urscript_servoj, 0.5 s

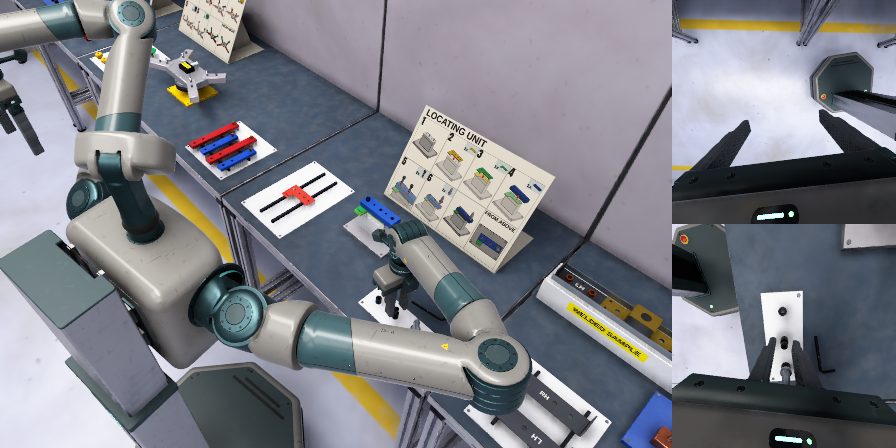R joints 116 72 -118 135 -87 82 -7, 413 -359 44, -1 0 -100, 93 -36 -1, 30. L joints 128 20 49 122 47 90 25, 78 570 316, 0 0 -100, 0 -100 0, 128. Torso joints 632. Base. Camera -199 -664 1069, 53 43 -73, 63 -78 0
servoj([2.0219, 1.2500, -2.0665, 2.3602, -1.5154, 1.4263, -0.1301]) # right
rq_move(196) # right
servoj([2.2294, 0.3417, 0.8552, 2.1314, 0.8199, 1.5732, 0.4380]) # left
rq_move(0) # left
set_torso([0.632])
set_base([0.000, 0.000, 0.0000])

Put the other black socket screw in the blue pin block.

servoj([2.0168, 1.2479, -2.0683, 2.3672, -1.5295, 1.4237, -0.1196]) # right
rq_move(255) # right
set_base([0.000, 0.000, -0.0002])
